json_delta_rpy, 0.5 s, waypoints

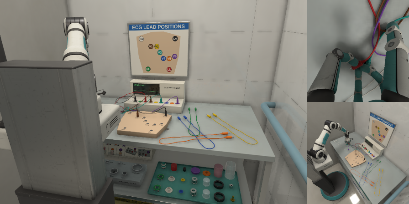R 591 278 17, 0 0 -100, -100 8 0, 10, tips 0 -12 130, 99 -32 140, 7 11 131, -7 12 131, -100 -33 140. Base. Camera -583 -429 570, 91 22 -35, 23 -97 -3

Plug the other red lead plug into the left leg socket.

{"arm": {"position": {"x": -22.5, "y": 103.4, "z": 47.4}, "rotation": {"roll": -0.2, "pitch": 0.2, "yaw": -25.4}, "grip": 0.00, "thumb": {"thumb_x": 0.0, "thumb_y": 7.2, "thumb_z": -5.6}, "index": {"index_x": -5.9, "index_y": 1.3, "index_z": 3.6}, "middle": {"middle_x": -3.9, "middle_y": -6.9, "middle_z": -5.7}, "ring": {"ring_x": 4.0, "ring_y": -7.9, "ring_z": -6.0}, "little": {"little_x": 0.6, "little_y": 0.1, "little_z": 0.4}}, "base": {"forward": -0.1, "left": 0.0, "turn_left": 0.0}}
